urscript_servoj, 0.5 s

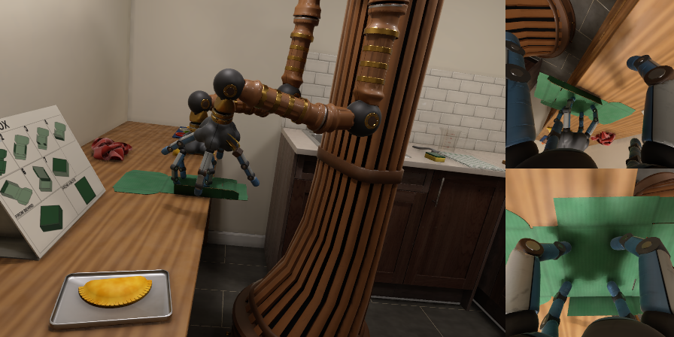R joints -24 -1 4 91 0 -90 -100, 503 -89 865, 0 0 -100, -49 87 1, 108, tips 0 -60 179, 67 -3 180, 0 68 180, -69 -1 180. L joints -17 -6 15 109 21 -100 -111, 499 145 973, 2 -34 -94, 46 84 -29, 183, tips 0 100 179, 143 0 160, 0 -103 179, -146 0 158. Torso joints 657. Camera 733 1163 1297, -33 -90 -28, -94 30 13
servoj([-0.4125, -0.0156, 0.0682, 1.5943, 0.0057, -1.5789, -1.7417]) # right
rq_move(114) # right
set_thumb([0.000, -0.060, 0.179]) # right
set_index([0.067, -0.003, 0.180]) # right
set_middle([0.000, 0.068, 0.180]) # right
set_ring([-0.069, -0.001, 0.180]) # right
servoj([-0.2929, -0.0991, 0.2665, 1.8983, 0.3746, -1.7529, -1.9380]) # left
rq_move(16) # left
set_thumb([0.000, 0.100, 0.179]) # left
set_index([0.143, 0.000, 0.160]) # left
set_middle([0.000, -0.103, 0.179]) # left
set_ring([-0.146, 0.000, 0.158]) # left
set_torso([0.657])

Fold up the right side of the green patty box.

servoj([-0.4097, -0.0203, 0.0646, 1.6183, 0.0045, -1.5927, -1.7432]) # right
rq_move(125) # right
set_index([0.059, 0.001, 0.179]) # right
set_middle([-0.001, 0.059, 0.179]) # right
set_ring([-0.059, 0.001, 0.179]) # right
servoj([-0.2965, -0.0897, 0.2650, 1.8928, 0.3639, -1.7629, -1.9619]) # left
rq_move(57) # left
set_thumb([0.000, 0.088, 0.179]) # left
set_index([0.145, 0.000, 0.158]) # left
set_middle([0.000, -0.082, 0.179]) # left
